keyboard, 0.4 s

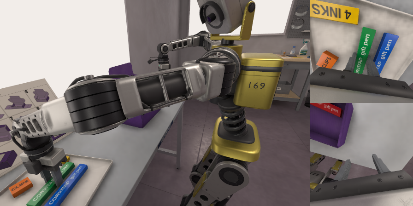R 47 277 987, 0 100 0, -16 0 99, 64. L -341 419 354, 0 100 0, 98 0 -20, 29. Base. Camera 438, -1 40 92, 100 3 0

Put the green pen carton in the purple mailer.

L> d2 r66 w4 x9
